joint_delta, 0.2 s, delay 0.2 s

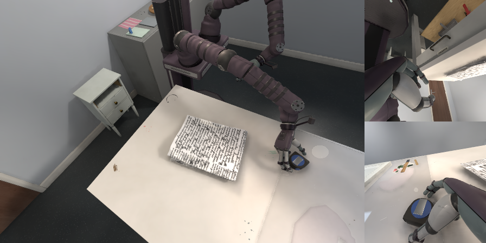R joints 16 71 2 33 98 -52 -35, 844 -505 923, 66 -22 -72, -33 -95 0, 102, tips 15 -16 140, 24 100 141, 7 100 141, -9 32 70, -22 31 63. L joints -8 56 13 95 44 61 72, 430 -183 1013, -31 -92 23, 42 9 90, 16, tips 15 -19 139, 15 -65 141, 6 -35 80, -9 -32 70, -22 -32 62. Torso joints 594. Camera 664 -994 1754, -40 42 -81, 83 54 -13

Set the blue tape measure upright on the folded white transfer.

R500500500500500500500484t500509500i500491500m500491500r500500500l500500499 L500500500500500500500501t500500500i500500500m500500500r500500500l500499500
